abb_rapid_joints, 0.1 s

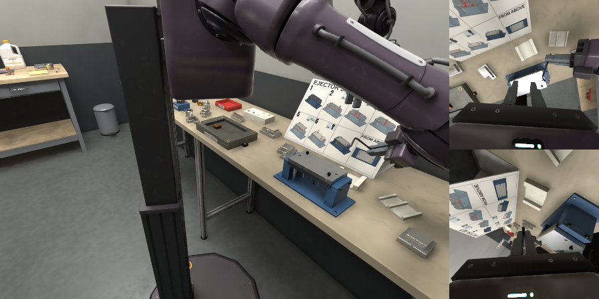R joints 59 38 -71 72 -63 27 -27, 522 -65 168, -12 79 -60, -61 -54 -58, 5. L joints 114 13 -112 94 -72 22 -8, 473 16 293, 0 0 -100, 3 -100 0, 26. Torso joints 916. Base. Camera -7 -592 510, 13 86 -49, 99 -15 1
T_ROB_R: MoveAbsJ [58.6,37.9,-70.8,72.1,-63.2,27.4,-26.9], vmax, fine, tool0;
T_ROB_R: g_MoveTo 4.6;
T_ROB_L: MoveAbsJ [113.7,12.5,-112.0,94.2,-71.7,21.6,-7.7], vmax, fine, tool0;
T_ROB_L: g_MoveTo 25.5;
Set_torso [915.9];
Set_base [0.0,0.0,0.0];

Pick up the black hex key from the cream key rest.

T_ROB_R: MoveAbsJ [54.7,38.4,-67.1,72.5,-61.7,29.5,-20.9], vmax, fine, tool0;
T_ROB_R: g_MoveTo 0.0;
T_ROB_L: MoveAbsJ [113.6,11.3,-112.1,92.8,-71.7,22.1,-8.4], vmax, fine, tool0;
Set_base [-0.1,-0.2,0.0];
